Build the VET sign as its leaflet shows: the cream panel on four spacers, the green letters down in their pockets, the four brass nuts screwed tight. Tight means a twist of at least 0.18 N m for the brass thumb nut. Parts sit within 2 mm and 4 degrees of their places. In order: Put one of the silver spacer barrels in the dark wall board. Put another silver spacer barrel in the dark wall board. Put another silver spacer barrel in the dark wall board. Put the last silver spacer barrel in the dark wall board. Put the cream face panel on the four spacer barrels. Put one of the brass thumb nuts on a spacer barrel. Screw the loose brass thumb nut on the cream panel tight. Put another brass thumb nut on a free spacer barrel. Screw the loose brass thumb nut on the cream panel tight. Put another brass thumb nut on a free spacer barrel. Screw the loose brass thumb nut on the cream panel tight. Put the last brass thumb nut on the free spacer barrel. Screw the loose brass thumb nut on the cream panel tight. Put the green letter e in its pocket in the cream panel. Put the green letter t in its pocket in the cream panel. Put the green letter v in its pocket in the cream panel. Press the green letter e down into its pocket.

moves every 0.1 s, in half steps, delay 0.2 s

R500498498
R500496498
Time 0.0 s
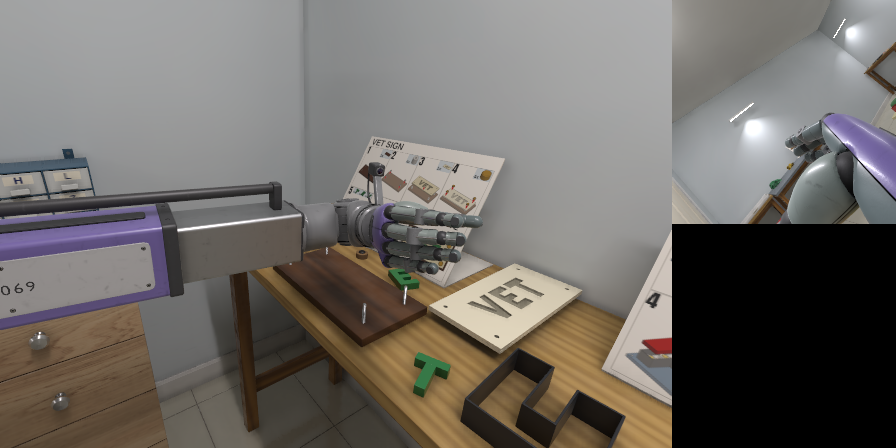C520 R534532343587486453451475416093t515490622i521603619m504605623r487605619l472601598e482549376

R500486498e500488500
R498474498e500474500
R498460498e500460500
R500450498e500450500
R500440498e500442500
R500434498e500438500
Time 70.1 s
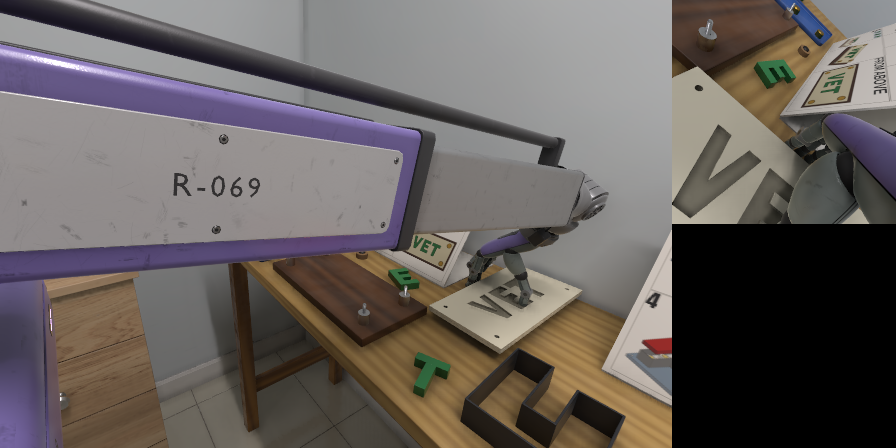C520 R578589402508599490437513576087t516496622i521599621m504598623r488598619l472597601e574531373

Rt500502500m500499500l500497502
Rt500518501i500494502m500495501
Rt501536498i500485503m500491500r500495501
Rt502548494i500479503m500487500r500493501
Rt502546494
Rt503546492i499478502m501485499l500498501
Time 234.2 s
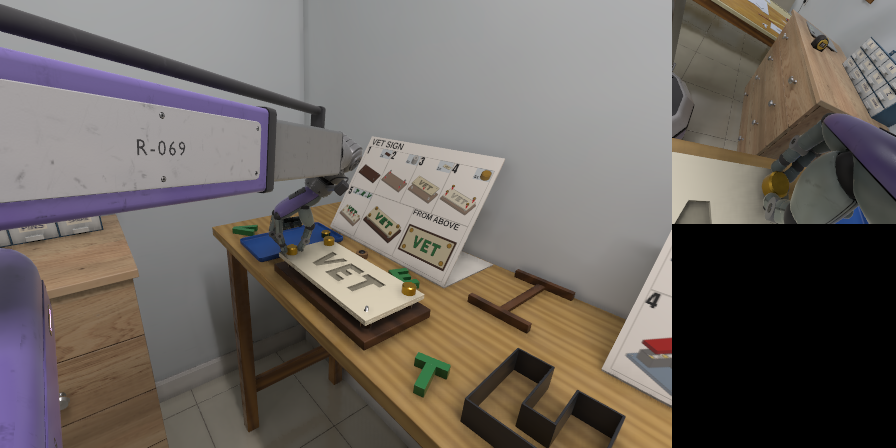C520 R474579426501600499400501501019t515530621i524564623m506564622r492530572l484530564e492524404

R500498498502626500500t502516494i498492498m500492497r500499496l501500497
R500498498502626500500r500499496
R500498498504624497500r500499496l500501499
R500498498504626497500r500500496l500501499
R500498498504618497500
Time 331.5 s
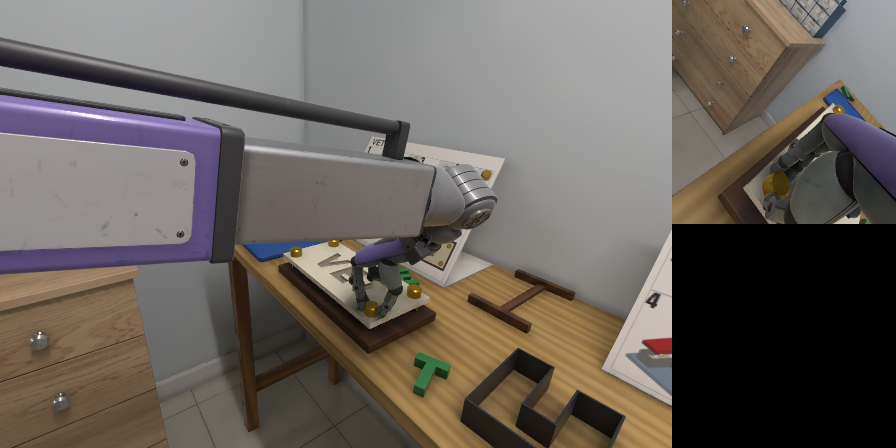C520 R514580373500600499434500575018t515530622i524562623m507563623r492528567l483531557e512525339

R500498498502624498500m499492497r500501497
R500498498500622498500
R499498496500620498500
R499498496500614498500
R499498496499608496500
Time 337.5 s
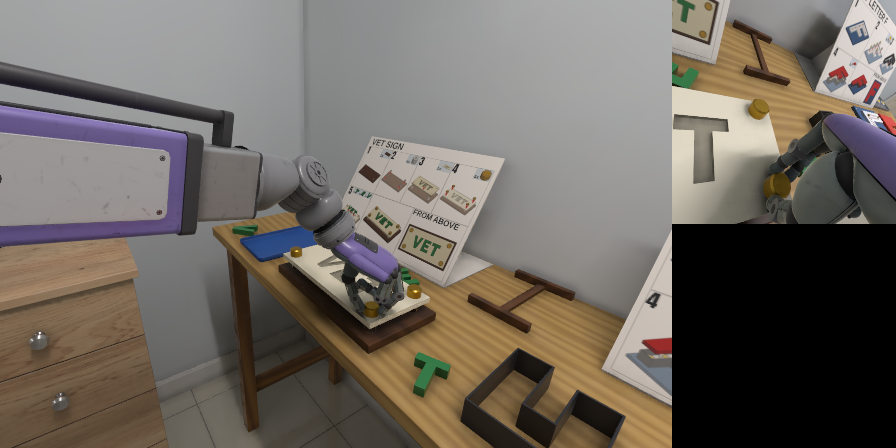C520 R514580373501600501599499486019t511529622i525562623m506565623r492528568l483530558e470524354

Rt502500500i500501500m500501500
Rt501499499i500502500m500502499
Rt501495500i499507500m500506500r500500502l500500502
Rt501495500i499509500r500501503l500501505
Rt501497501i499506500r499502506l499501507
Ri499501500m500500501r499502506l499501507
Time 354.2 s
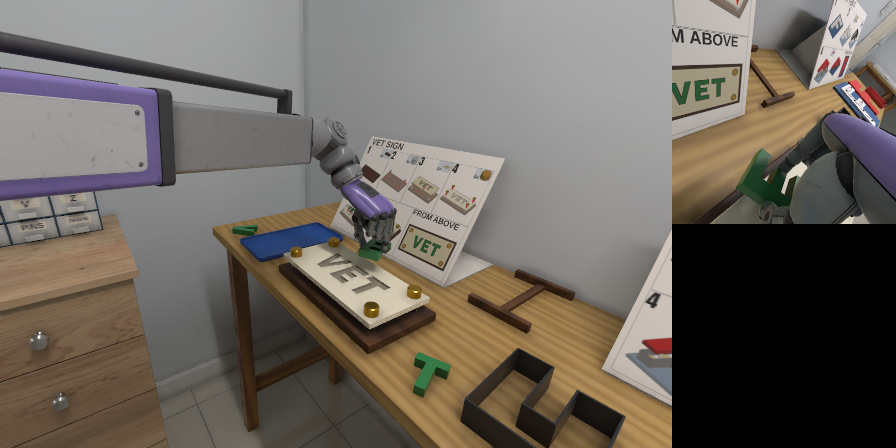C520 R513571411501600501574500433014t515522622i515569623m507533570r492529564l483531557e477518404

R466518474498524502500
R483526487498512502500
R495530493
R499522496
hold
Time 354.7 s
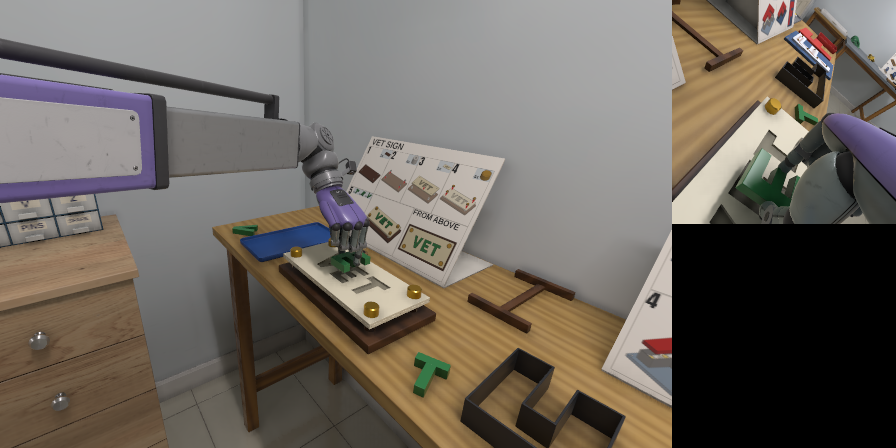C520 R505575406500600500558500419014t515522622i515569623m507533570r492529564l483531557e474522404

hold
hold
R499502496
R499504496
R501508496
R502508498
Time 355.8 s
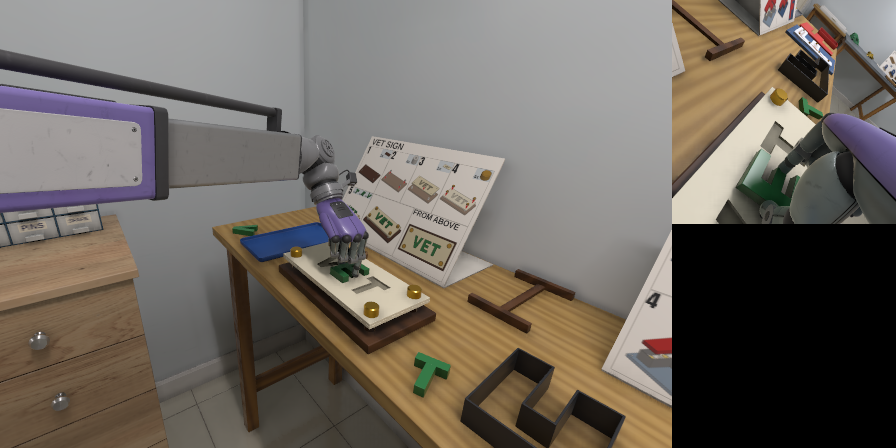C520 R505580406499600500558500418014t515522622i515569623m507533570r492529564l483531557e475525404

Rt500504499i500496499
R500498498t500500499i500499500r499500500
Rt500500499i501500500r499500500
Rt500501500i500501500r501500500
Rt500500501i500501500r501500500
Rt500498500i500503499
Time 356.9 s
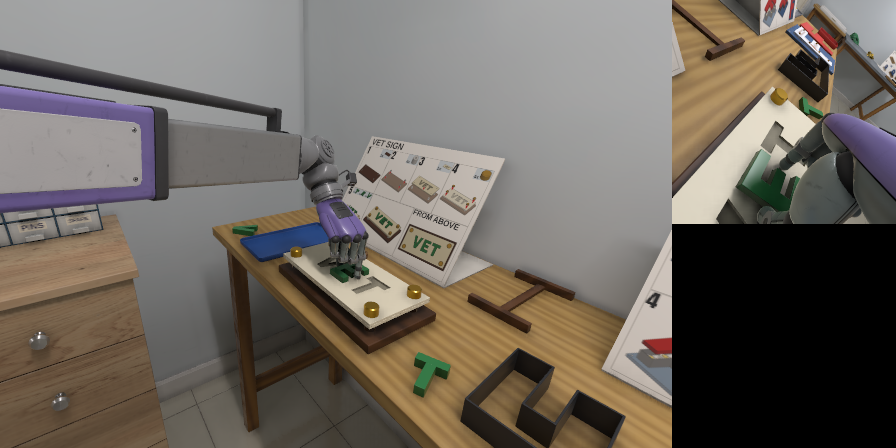C520 R505580406499600500558500418024t515516622i515577623m507533575r492530568l483531560e475525404

Rm500501503r500501503l500501506
Rm500501503r500501503l500502505
Rm500501503r500501503l500501502
Rm500501503r499501503l500501502
hold
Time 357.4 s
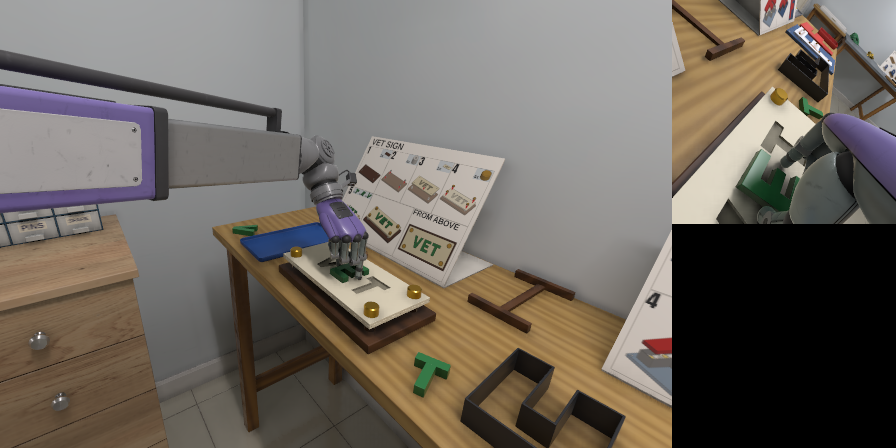C520 R505580406499600500558500418025t515517622i515578623m506536584r492531576l482532569e475525404

Rm500501502
Rl501500501
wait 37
R501478494t500502500i500504499
R504458489502500498500t500505500i500500499
R511454471505496493500t500508500i500496499
R521462451510490488500t500503500i500492500
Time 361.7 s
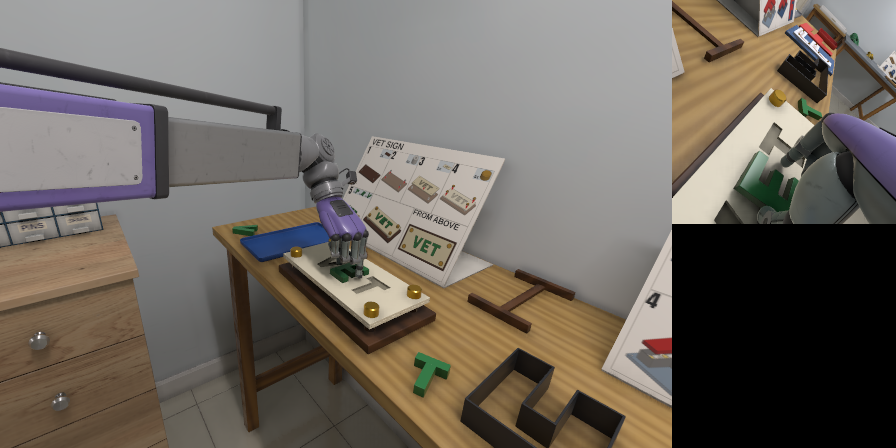C520 R506576405500600500558500418025t515519622i515580623m507537586r491532578l482532570e475522403

R534470424515484483500t500503500
R544474404516482480500t500502500
R547484389516480480500i500496500
R549494386515478481500t500500499i500495500
R546506391513478483500t500505499i500490499m500499499r500499498l501500499
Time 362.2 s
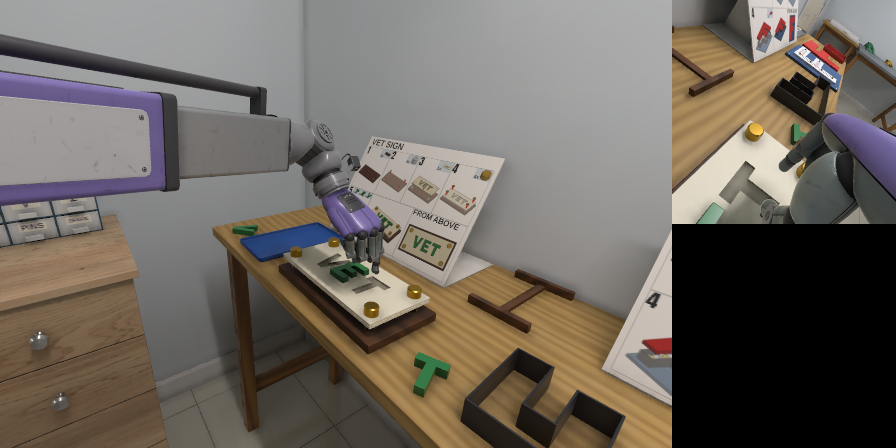C520 R514570387512599512568501426015t515524622i515572623m507537586r491532578l482532570e473517378

R541514400509480486500t500501500i500499500m500500501r500499500l501500500
R539524407508482490500t500501501
R537532411507484493500m500500501
R536540413505484495500
R534546416504484497500
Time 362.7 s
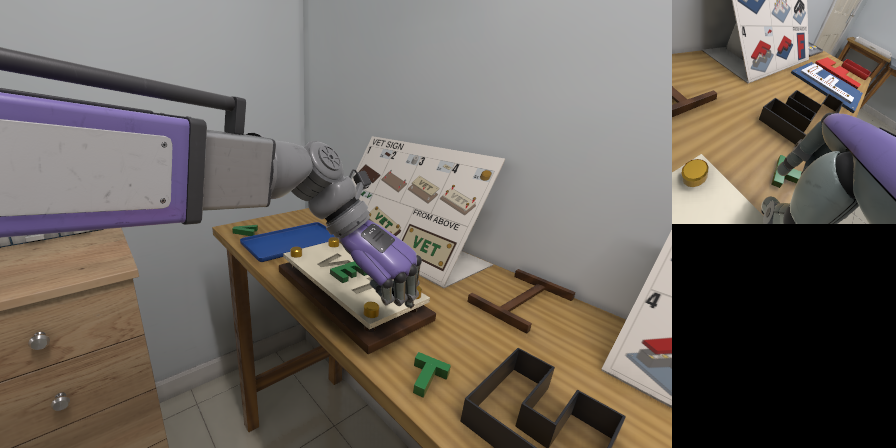C520 R526575362519595524580500440011t515526622i515569623m507536587r491531579l482532570e475522348

R529542429502486500500
R522534445502490500500
R510520469500494500500
R504508487
hold
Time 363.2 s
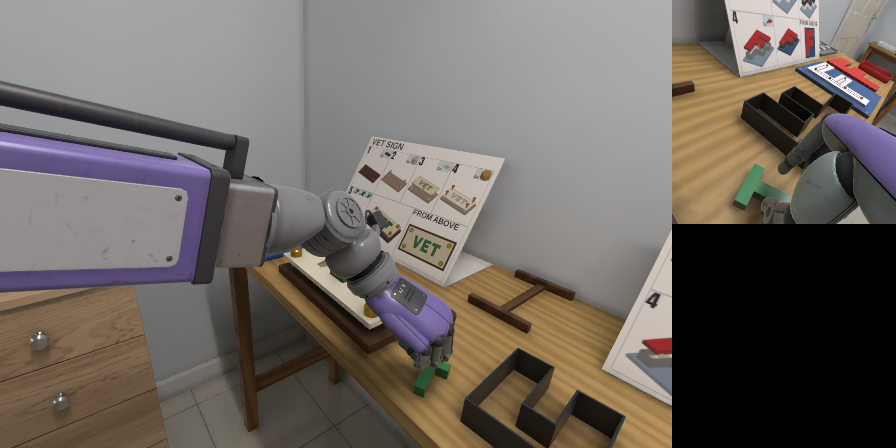C520 R531583349516595527585500448011t515526622i515569623m507536587r491531579l482532570e478529332

hold
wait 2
R505518503
R510536508
R513544512
R510536510
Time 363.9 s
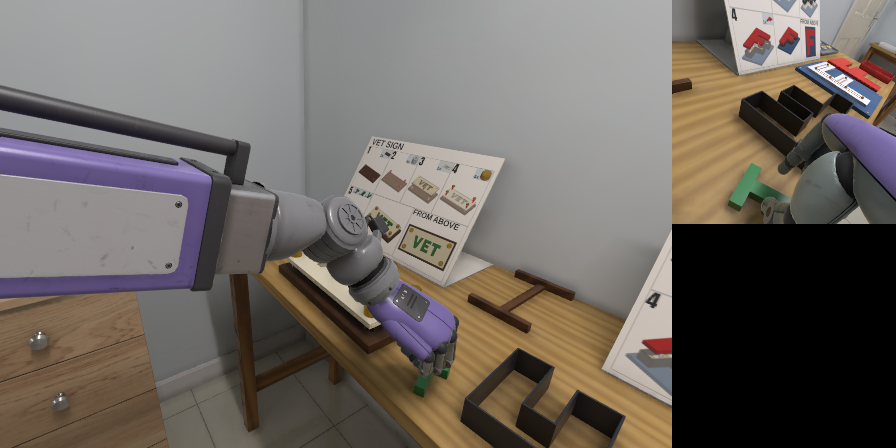C520 R532585349516595527585500448011t515526622i515569623m507536587r491531579l482532570e479533333

R505522505
hold
hold
Rt500503500i500497500
Rt500506500i500493499
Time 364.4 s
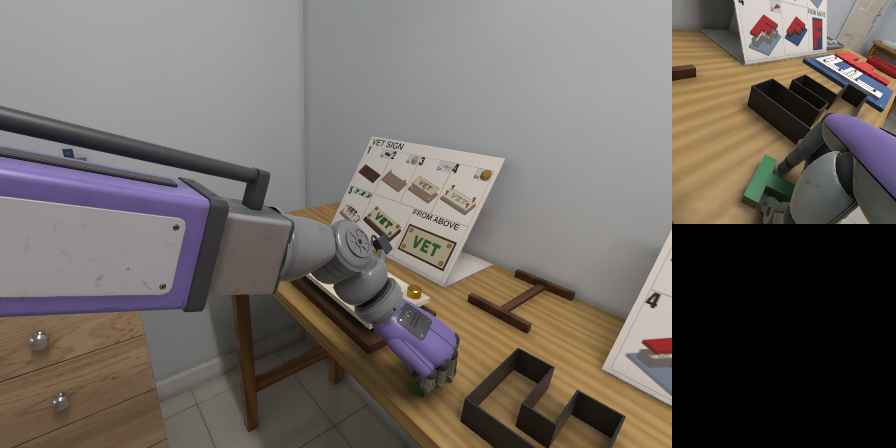C520 R533592351516595527585500448011t515526622i515569623m507536587r491531579l482532570e481537334

hold
Rt500505500
Rt500505500i500499500
Rt500505500
hold
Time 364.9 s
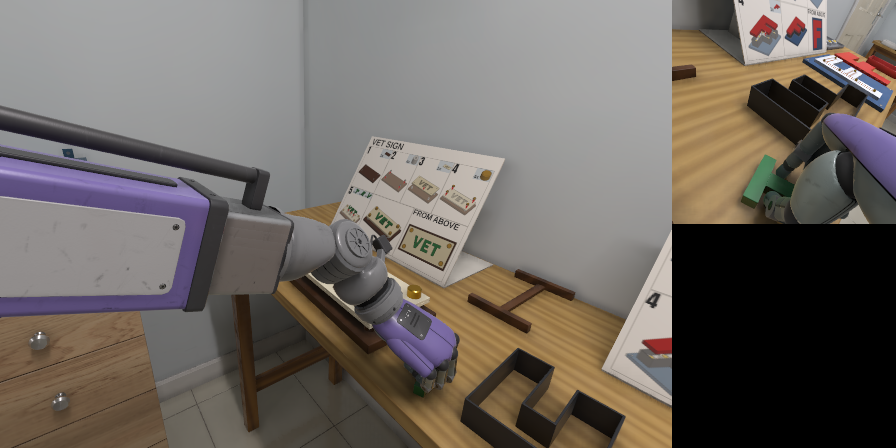C520 R533591351516595527585500448001t515533622i516562622m507536587r491531579l482532570e481537334

Rt500500499
Rt500506497i501492498m500500498r500500498
Rt501513495i502486497m500498496r501499496l501500497
Rt502518493i503482495m500498496l502499496
Rm500498496r500499496
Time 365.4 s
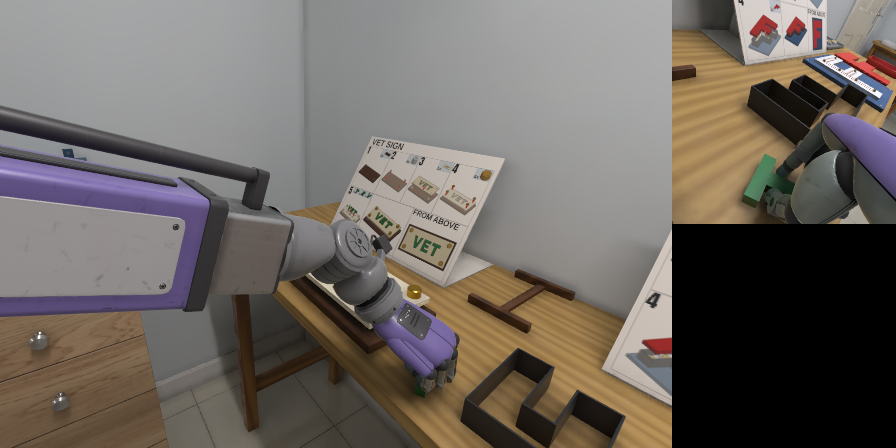C520 R533591351516595527585500448000t515535621i516561622m507536585r491531577l482532569e481537334

Rt503518493i503482495m500498496r500499496l502500496
Rm500498496r500499496l501499496
Rt503519493m500499496r500499496l501499496
Ri502484495m500499496r500499496l501499496
R500492498t502518493i502485495m500499496r500499496
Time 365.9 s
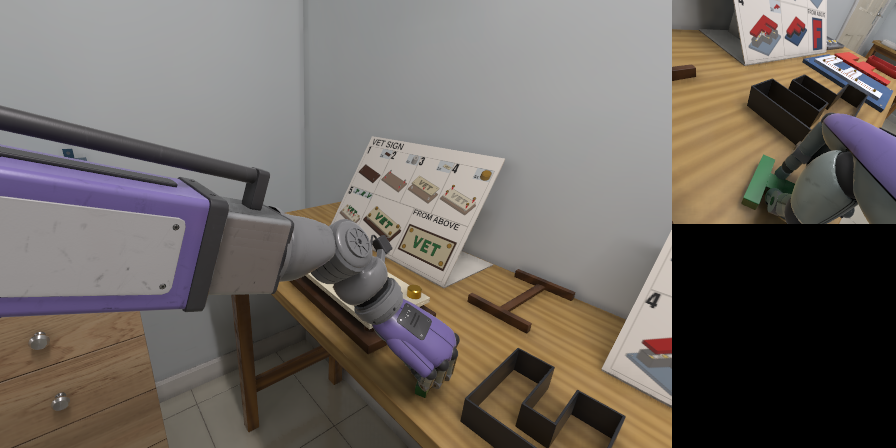C520 R533591351516595527585500448000t515535622i516559622m507533579r492529571l484530562e481537334

R500478498t502517493i502486496m500499496r500499496l501500498
R500466498t503517494i502487497m500499496r500499496l500501498
R500462498t503516494m500500496r500500496
R500472498i502488497l500501499
R500484498m500500497r500500497l500501499
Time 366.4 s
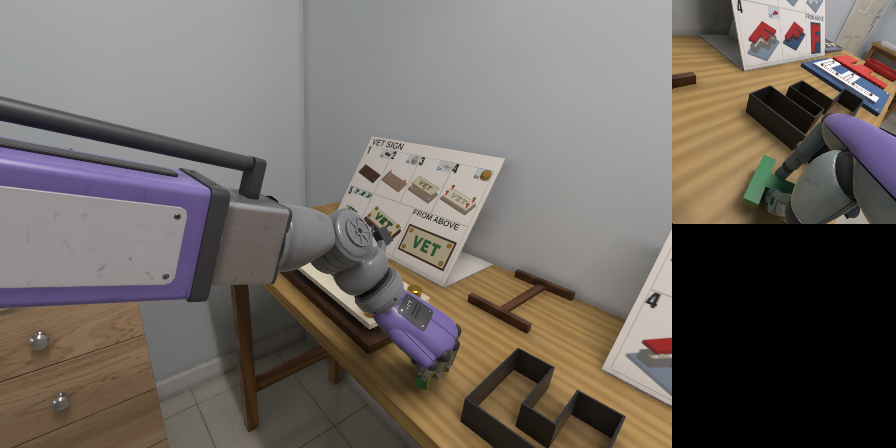C520 R533586351516595527585500448000t515535622i516560622m507532573r492528567l484530558e481532334

Rm500501498r500500497
hold
Rt502515494i501489497
R498496502
R498486519500504500500
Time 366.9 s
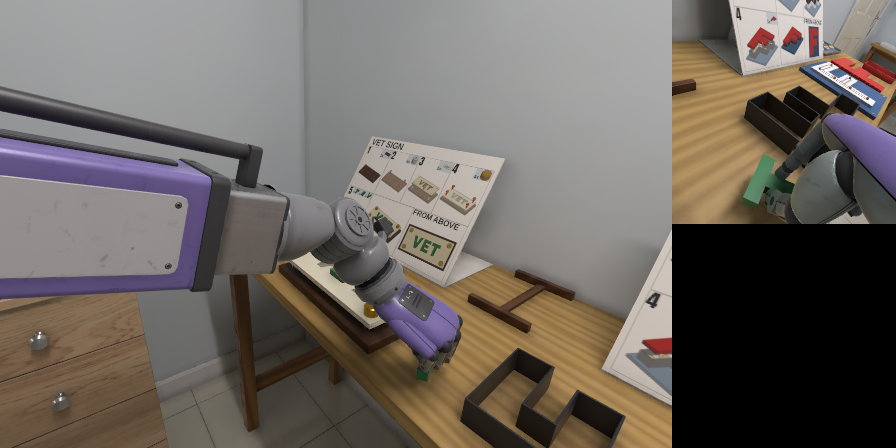C520 R533584351516595527585500448000t515535622i516560622m507533570r492528565l483531557e481531334

R494474540500510500500
R487460568500518500500
R479450588500524500500
R471452600498528500500
R467460600498530500500
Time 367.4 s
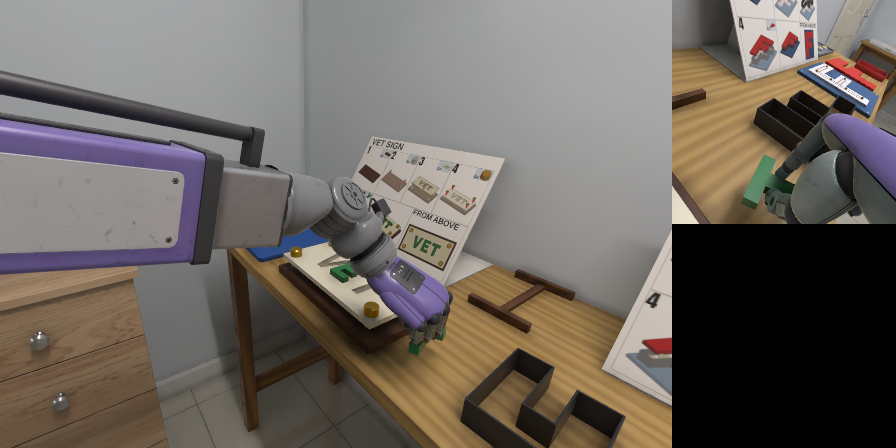C520 R531578363519595525579500439000t515535622i516560622m507533570r492528565l483531557e480526347

R462472595500530500500
R456484588502528500500
R451494583502526500500
R452502575502526500500
R460510555502520502500
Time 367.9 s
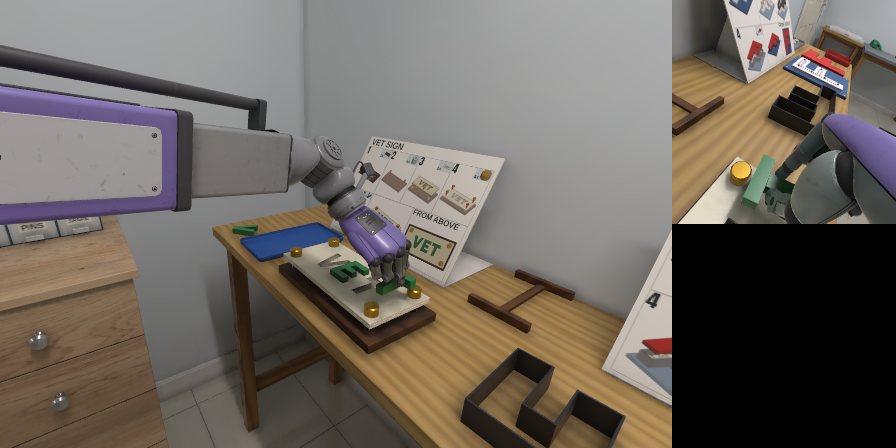C520 R521572386525595519562499421000t515535622i516560622m507533570r492528565l483531557e474521375

R472518534500514502500
R485528515
R493532505
R498522498
hold
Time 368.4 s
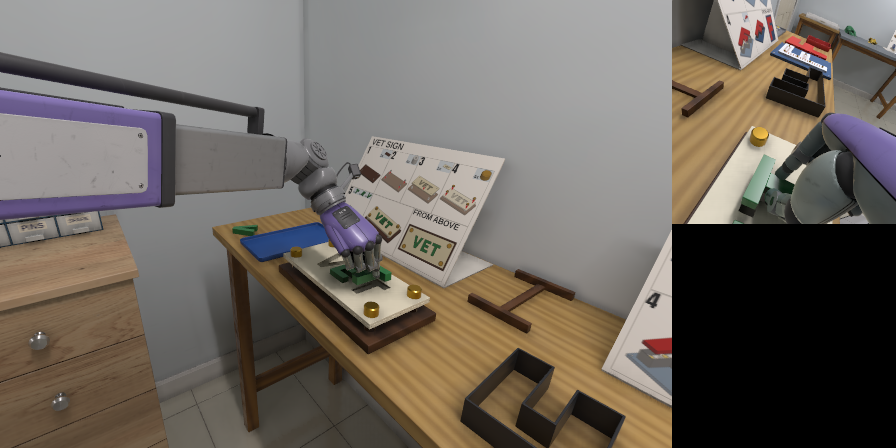C520 R515577395527595516553499415000t515535622i516560622m507533570r492528565l483531557e471526387

hold
hold
R501498496502498500500
R503498495502494500500
hold
hold
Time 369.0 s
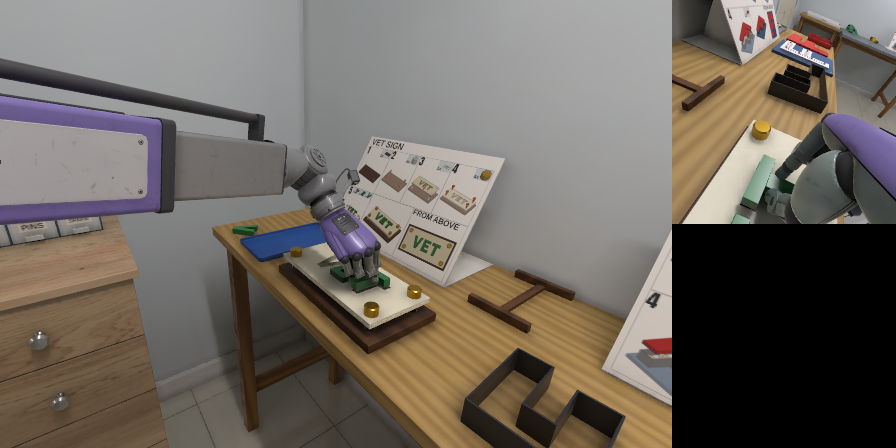C520 R515578394527595517554500416000t515535622i516560622m507533570r492528565l483531557e471527386

hold
R499502496t503516494r500501498
R497504496498500500500
R497506496
R500506498
Rt503516494i502489497
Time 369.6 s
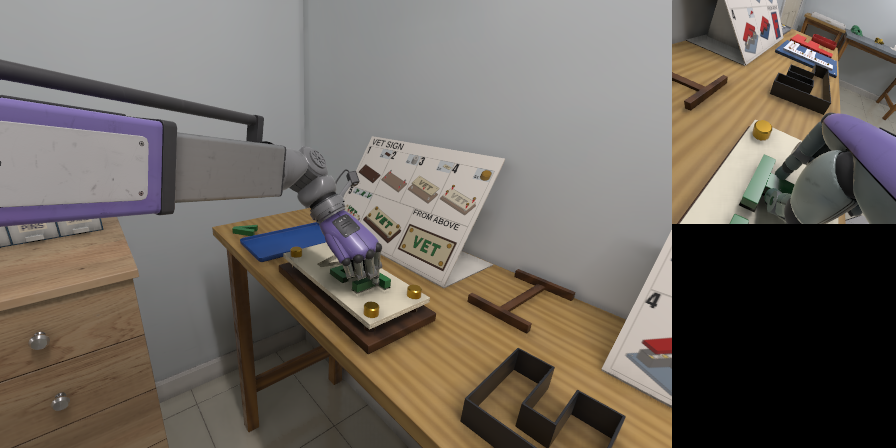C520 R515579394526595517555500417000t515535622i516560622m507533570r492529564l483531556e471528385

hold
hold
R500502500500498500500
hold
R500502500500496500500
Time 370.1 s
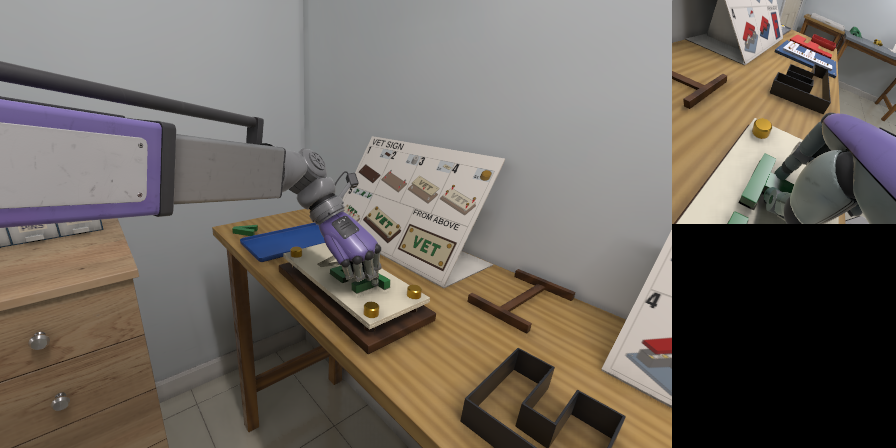C520 R515579394526595517556499417000t516535622i517559622m507533570r493529563l483531557e471528386

R500502498
R500502498502500502500
R499498496502504500500
R501496496500502500500
hold
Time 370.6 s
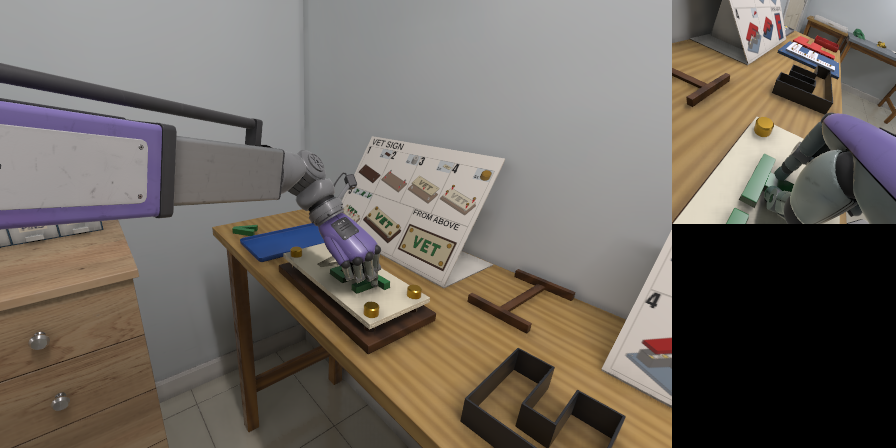C520 R515580394526595517556500417000t517537622i517558622m507533570r492529563l483531557e470528385

R504498497500498500500
hold
R502498498
R500498500500502500500
R500498498
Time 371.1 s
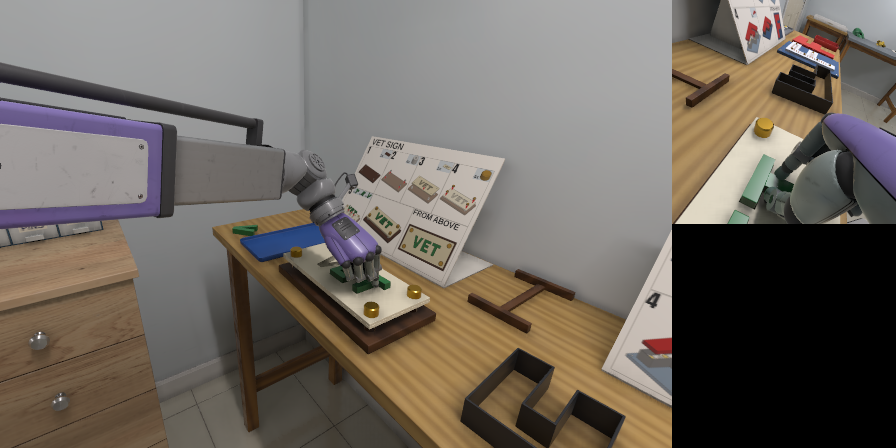C520 R515580394526595517557499418000t516535622i517560622m507533570r493529563l483531557e470529385

R500498498500500500500
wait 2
Rt501517494
Rt501513496i501490498
Rt500505499i500497500
R500500498t500497500i500502500m500500501r500500501l500500501
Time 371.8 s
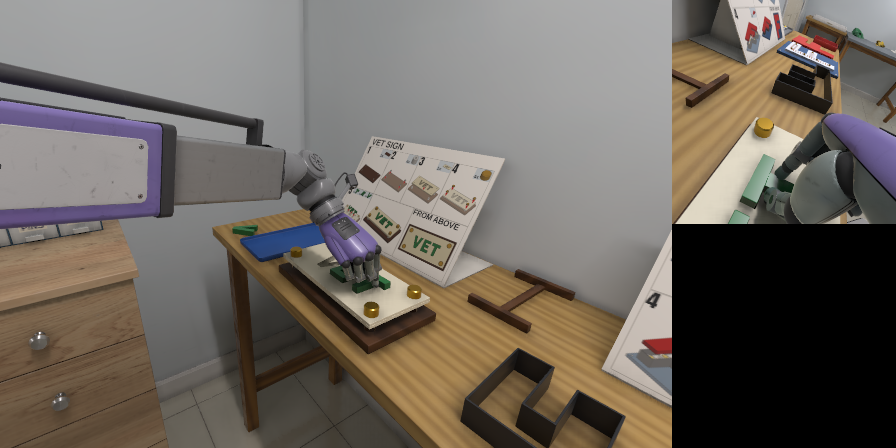C520 R515580394526595517556499417000t516537622i517558622m507533570r493529563l483531557e470529385

Ri500502501
Rt500496500i500503501m500500503r500500502l500500502
Rt500496500i499504500m500500505r500500505l500500504
Rt500495500i499505501m500501507r499501508l500500507
Rt499495500i499505501m500502508r499501509l500501509
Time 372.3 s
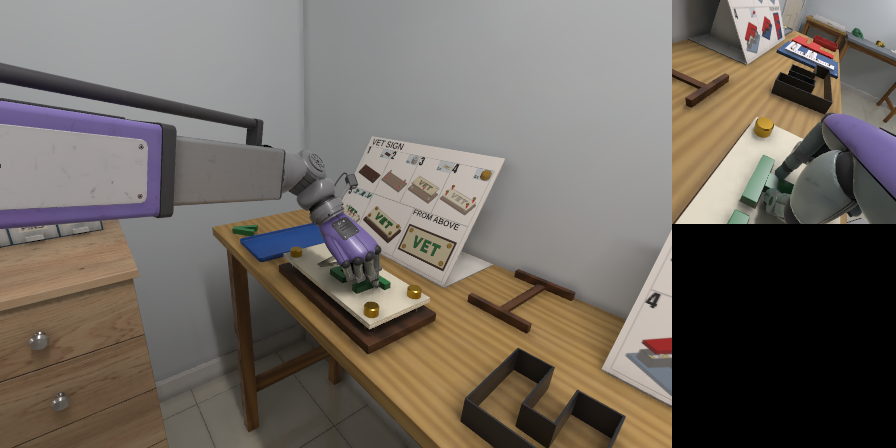C520 R515580394526595517556499417000t516533622i516562622m507533573r493529566l483531559e470529385

Rm499503508r499502508l500501508
Rt499498500m499502507l500501506
Rm500501506r499501503
hold
Rr500500501l500500501
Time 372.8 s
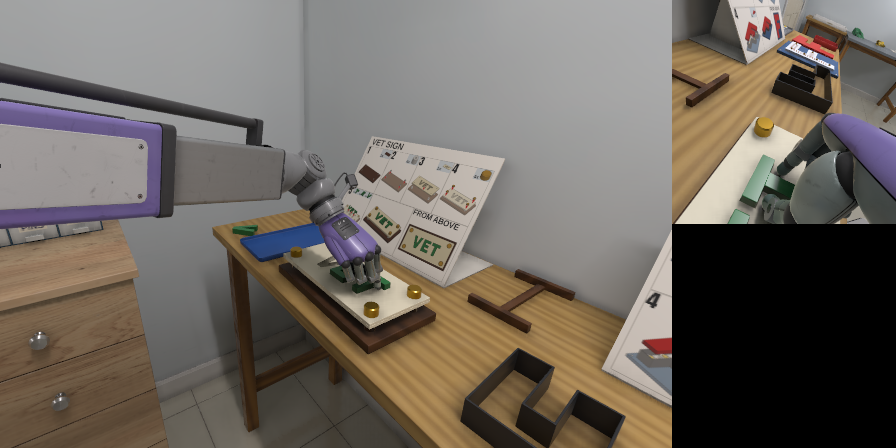C520 R515580394526595517556499417008t515528622i516567623m506536584r492531577l482532569e470529385

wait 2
R493480497500498500500t500497500i500503500
R486464501500492500500t500493500i500506500
R473462520498480498500t500490500i500509500
R464474546495464497500t500491500i500509500
R450482575493446493500t500494500
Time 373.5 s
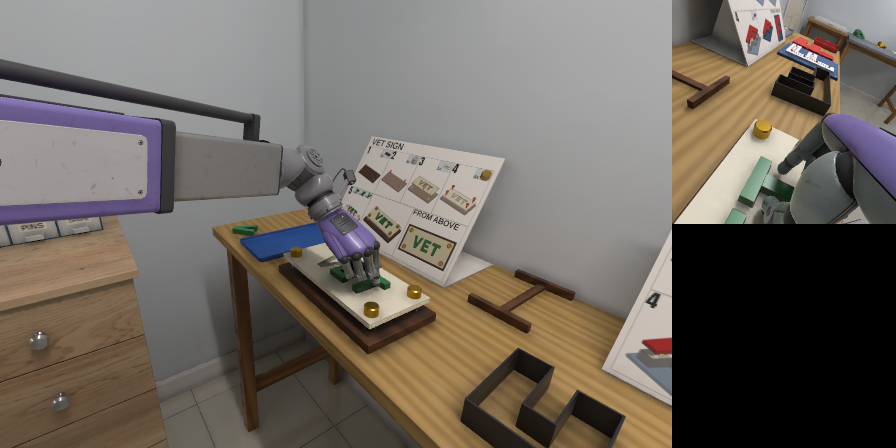C520 R513576395526595518559499419014t515524622i516571623m507536587r492531578l482532570e467525385

R438486596492432491500
R428490608490424490500
R422490609488422490500
R417494608487420488500
R415496607487418488500
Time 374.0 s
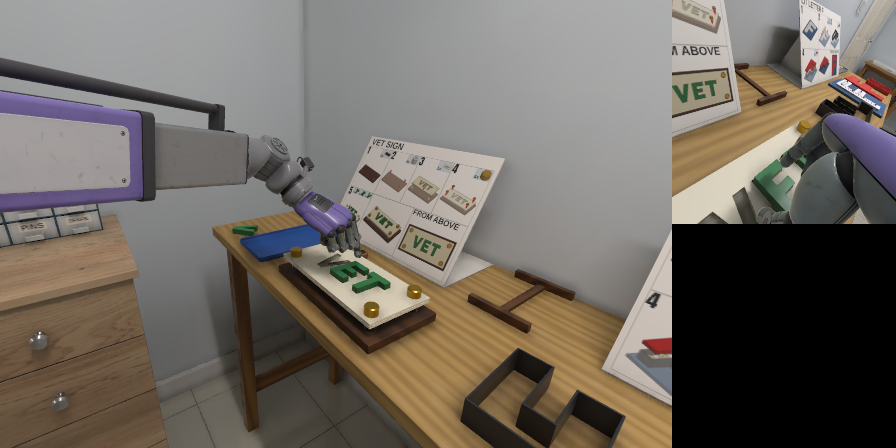C520 R499573416521595522590489458026t515516622i516579623m507536587r492531578l482532570e450524391

R417500604488420490500
R419502598486424491500
R423504587488430492500
R430504577489436494500
R432506571489440496500
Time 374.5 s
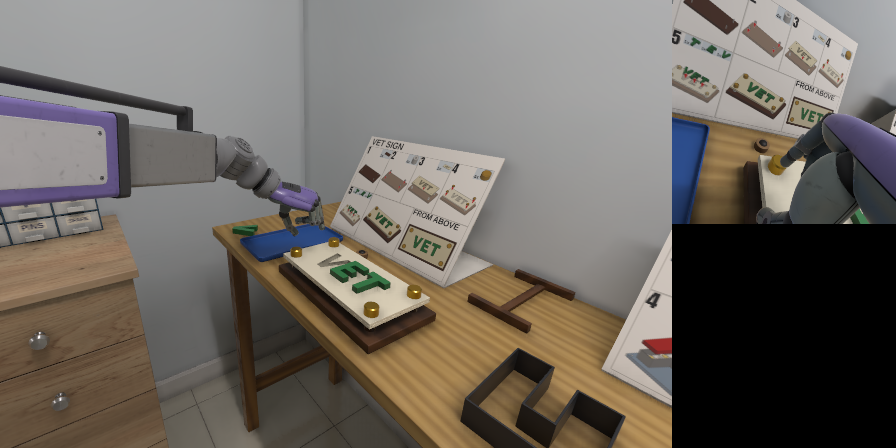C520 R479573442515597521595480524026t515516622i516579623m507536587r492531578l482532570e438526398

R432508571489440496500
R430510569489440496500
R430510567487440498500
R429510565487440498500
R429512563488442500500
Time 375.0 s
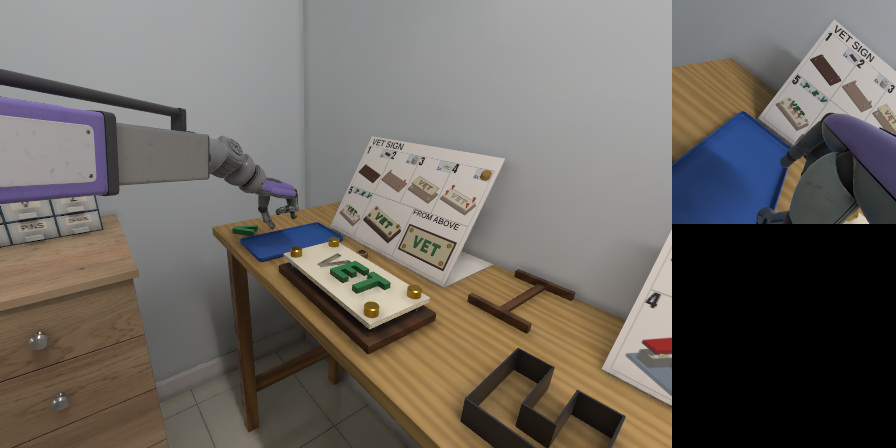C520 R461575459510598517570481569026t515516622i516579623m507536587r492531578l482532570e433526406

R427514563486442503500
R427516563486442503500
R429516561487442505500
R430516557487444505500
R440514549489452506500
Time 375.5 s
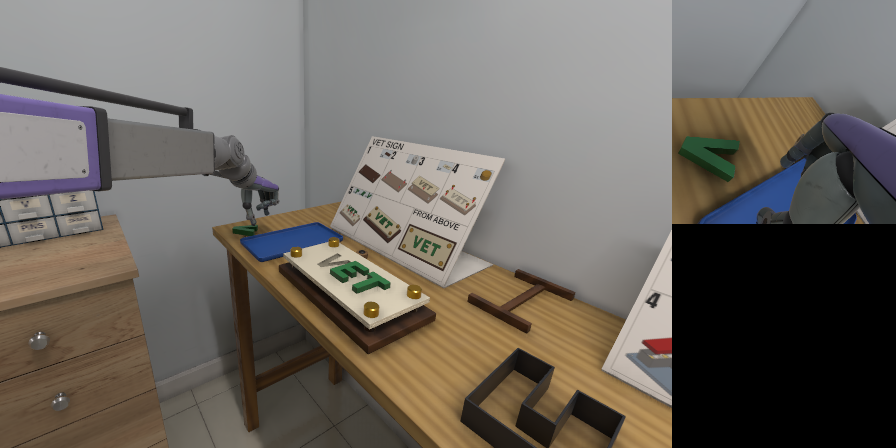C520 R443579475505600508529491595026t515516622i516579623m507536587r492531578l482532570e432527421

R454510536491464506500
R477506517
R491500506498492502500
R500498498
hold
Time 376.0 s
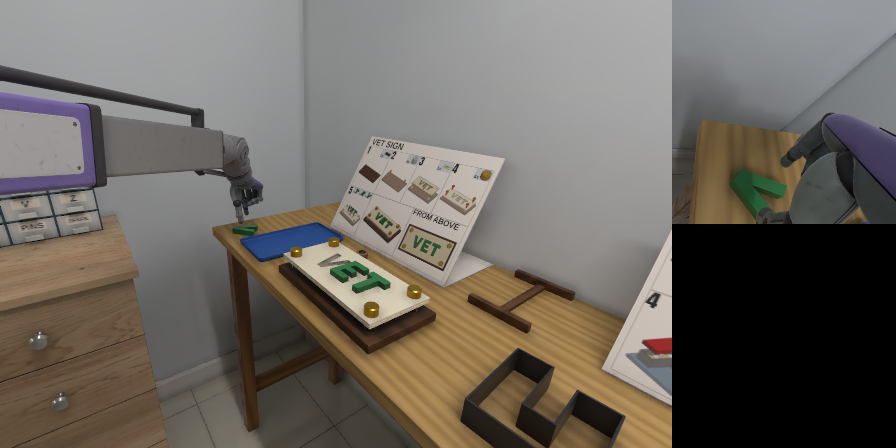C520 R432582484501600500500500600026t515516622i516579623m507536587r492531578l482532570e431528431

hold
hold
R500512498
R500524498500502500500
R500532498
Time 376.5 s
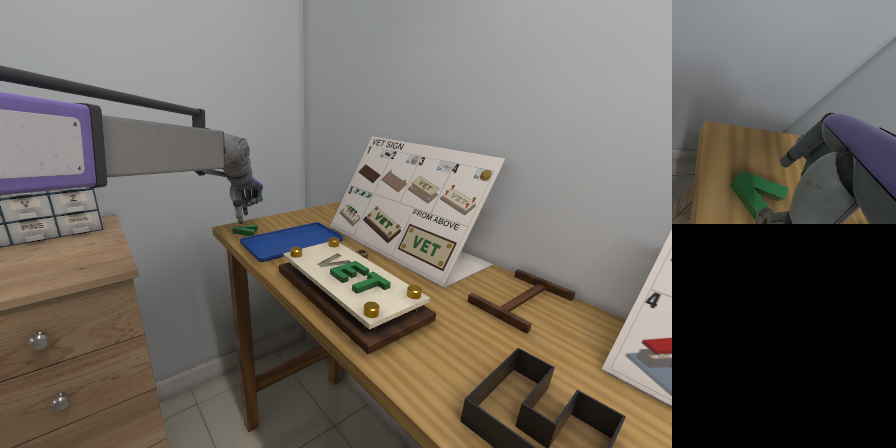C520 R432583484500600500499500600026t515516622i516579623m507536587r492531578l482532570e432528431

R502530498
R502528498
R500524498
R500514498
hold
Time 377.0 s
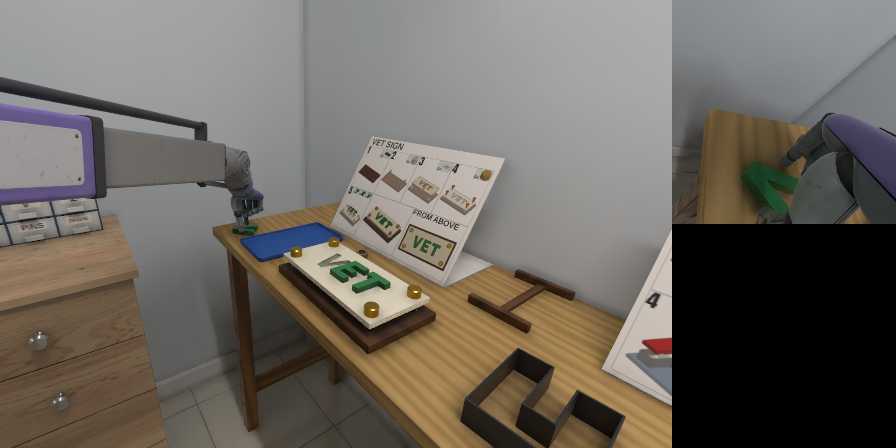C520 R432591484500600500500500600026t515516622i516579623m507536587r492531578l482532570e431535432

hold
Rt500503500i499501500
Rt500506500i499498500
hold
Ri500499500
Rt500503500
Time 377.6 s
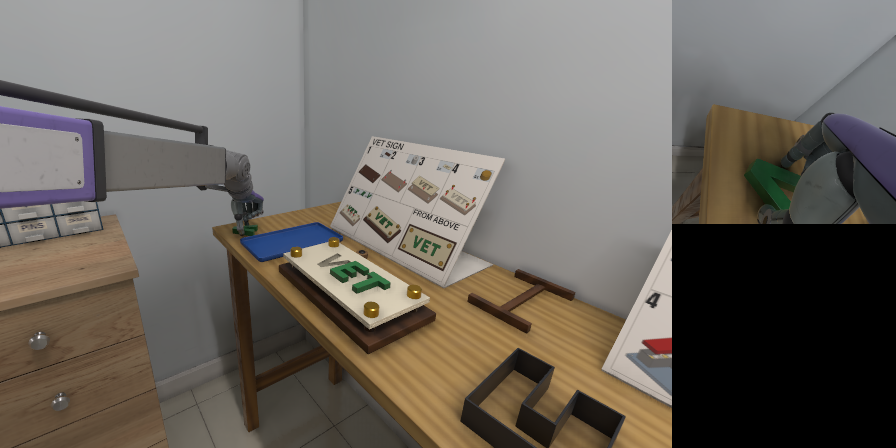C520 R432592484500600500500500600021t515521622i515578623m507536587r492531578l482532570e431536432

Rt500503500
Rt500503500
Rt500504500
Rt500504500
Rt500504500
Rt500504500i500504500
Rt500504500
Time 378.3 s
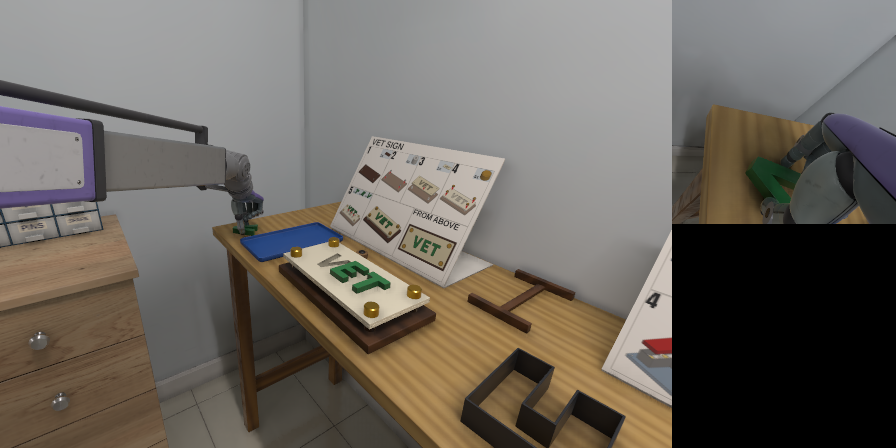C520 R432592484500600500500500600014t515527622i515578623m507536587r492531578l482532570e431536432

Rt500504500i500504500
Rt500504500i500504500
Rt500504500
Rt500504500
Rt500504500
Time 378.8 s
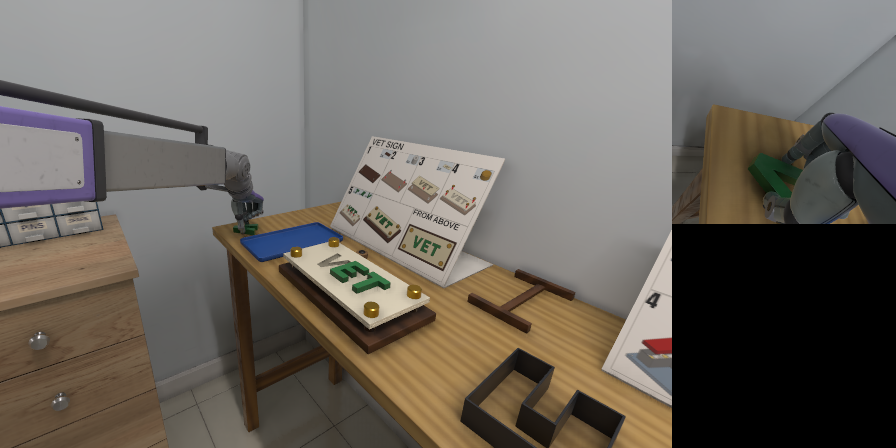C520 R432592484500600500500500600012t516533622i515584623m507536587r492531578l482532570e431536432

hold
R500488498t500499499i500499500
R500476498t500503498i500493501m500500499r500500498
R500464498t500504498i500492501m500498496r500499496l502499497
R500462498t500505498i500494500l502499496
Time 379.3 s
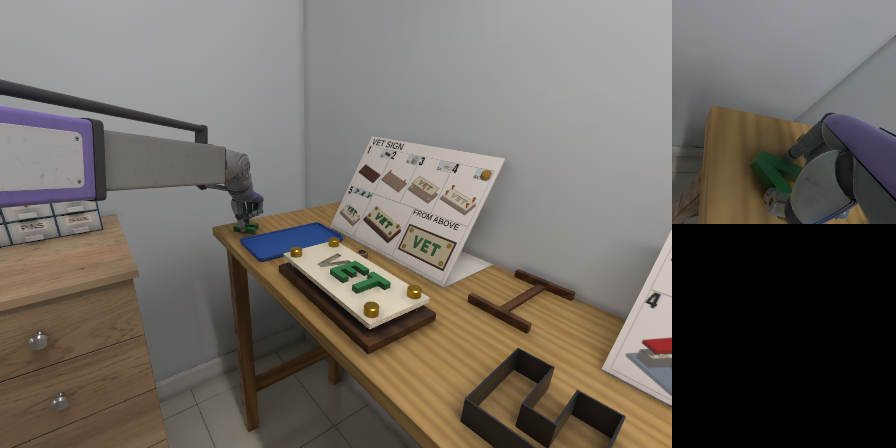C520 R432590484500600500500500600010t515534622i515584623m507536587r492531578l482532570e431535432

R500470498i500496500m500498496r500499496
R502482498m500498496r500499496l501500496
R502492498m500498496r500499496l501500497
Rm500499496r500499496l501500497
Rt501506498m500500497r500499496l501500497
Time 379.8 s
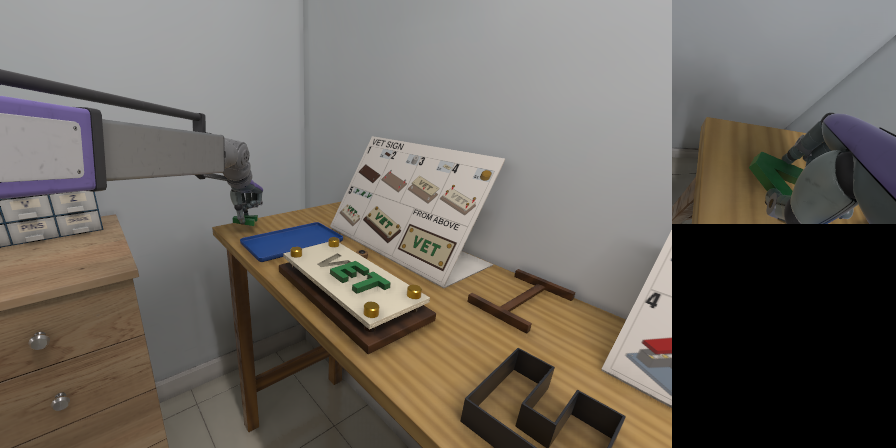C520 R432585484500600500500500600008t515534621i515582623m507532579r492529572l483531563e431530432

R501496496
R515490483500496502500i501496500m500500497r500500496l501500498
R534482467500492502500
R559472446500486500500i500495500m500500497r500500497
R574466430500482500500t500506498i500493500m500500497r500500497l500500499
R584464422500480500500t501507498i500492500m500500497
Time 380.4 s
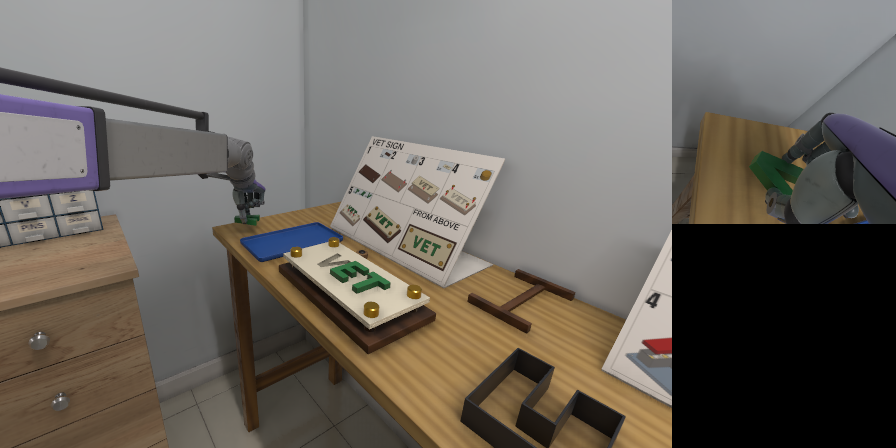C520 R436583480499600500497500600007t516535621i516582623m507533576r492529568l483531560e438527426

R586468418500480500500t501509497i501491500m500500497r499500497l500500499
R585472416498478500500t501510497i501490500m500500497r499500497l501500499
R583474416498478500500t501511496i501489500
R582478419500478500500r500500497l501500499
R580482419500480500500
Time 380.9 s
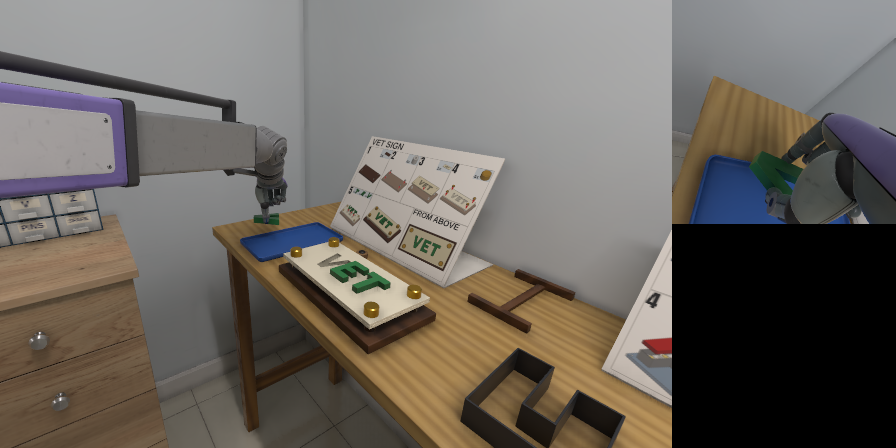C520 R456575461500600500479500598007t516535621i515582623m507533571r492529565l483530558e459521410

R574486422498480500500
R571488425498482500500
R567492426498482500500
R567494426500482500500
R566496424500480500500
